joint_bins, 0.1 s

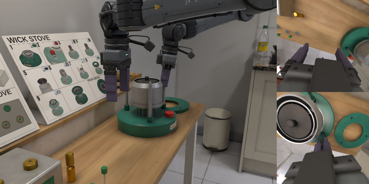R joints -7 21 -50 101 -16 -72 38, 250 -51 164, 12 7 -99, 50 -86 0, 11. L joints -27 -7 22 114 -50 -85 41, 242 290 212, 0 0 -100, 24 -97 0, 94. Torso joints 745. Base. Camera -135 834 400, 48 -83 -27, -87 -50 0

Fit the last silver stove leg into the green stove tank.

128 128 128 128 128 128 128 0 128 128 128 128 128 128 128 255 128 128 128 128
